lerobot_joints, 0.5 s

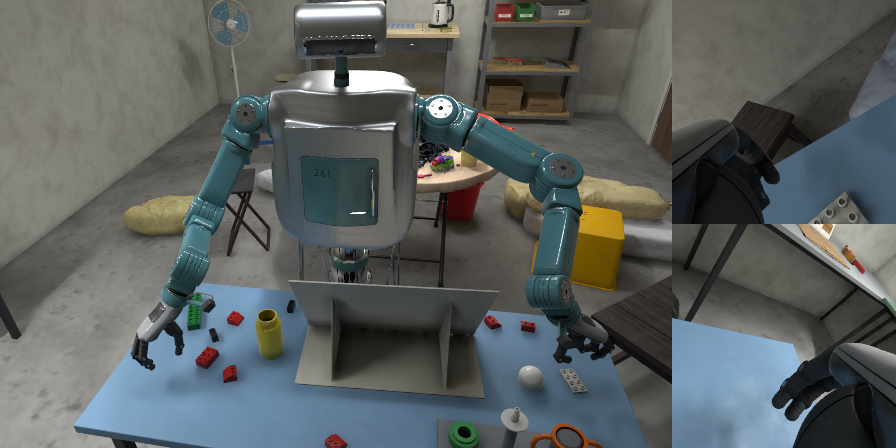R joints 26 27 -23 92 -1 -85 65, 526 -347 63, 0 0 -100, 70 -71 0, 48, tips 15 15 125, 23 78 125, 6 78 125. L joints 55 65 -77 80 47 -86 130, 406 568 59, 0 0 -100, 27 -96 0, 27, tips 16 -18 107, 16 -77 107, 6 -43 74. Torso joints 337. Base. Camera 1199 193 859, -84 -16 -52, -17 98 -3
{"right_j1.pos": 26.5, "right_j2.pos": 27.3, "right_j3.pos": -22.8, "right_j4.pos": 91.9, "right_j5.pos": -1.2, "right_j6.pos": -85.0, "right_j7.pos": 65.1, "right_grip.pos": 50, "right_thumb_x.pos": 15.4, "right_thumb_y.pos": 15.3, "right_thumb_z.pos": 124.9, "right_index_x.pos": 23.5, "right_index_y.pos": 78.1, "right_index_z.pos": 125.0, "right_middle_x.pos": 6.0, "right_middle_y.pos": 78.2, "right_middle_z.pos": 124.9, "left_j1.pos": 55.4, "left_j2.pos": 65.4, "left_j3.pos": -77.0, "left_j4.pos": 79.9, "left_j5.pos": 46.6, "left_j6.pos": -85.7, "left_j7.pos": 129.9, "left_grip.pos": 28, "left_thumb_x.pos": 15.9, "left_thumb_y.pos": -17.8, "left_thumb_z.pos": 106.6, "left_index_x.pos": 16.2, "left_index_y.pos": -76.5, "left_index_z.pos": 107.2, "left_middle_x.pos": 6.3, "left_middle_y.pos": -43.3, "left_middle_z.pos": 74.0, "t1.pos": 337.4, "forward.pos": 0.0, "left.pos": 0.0, "turn_left.pos": 0.0}

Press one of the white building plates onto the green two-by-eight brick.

{"right_j1.pos": 26.5, "right_j2.pos": 27.3, "right_j3.pos": -22.8, "right_j4.pos": 91.9, "right_j5.pos": -1.2, "right_j6.pos": -85.0, "right_j7.pos": 65.1, "right_grip.pos": 50, "right_thumb_x.pos": 15.3, "right_thumb_y.pos": 15.8, "right_thumb_z.pos": 124.6, "right_index_x.pos": 23.5, "right_index_y.pos": 78.1, "right_index_z.pos": 124.9, "right_middle_x.pos": 6.2, "right_middle_y.pos": 78.5, "right_middle_z.pos": 125.4, "left_j1.pos": 51.5, "left_j2.pos": 59.0, "left_j3.pos": -77.7, "left_j4.pos": 70.5, "left_j5.pos": 43.9, "left_j6.pos": -79.5, "left_j7.pos": 130.8, "left_grip.pos": 29, "left_thumb_x.pos": 15.8, "left_thumb_y.pos": -17.5, "left_thumb_z.pos": 106.3, "left_index_x.pos": 16.2, "left_index_y.pos": -76.7, "left_index_z.pos": 107.3, "left_middle_x.pos": 6.3, "left_middle_y.pos": -43.3, "left_middle_z.pos": 74.5, "t1.pos": 337.4, "forward.pos": -0.1, "left.pos": 0.2, "turn_left.pos": 0.0}
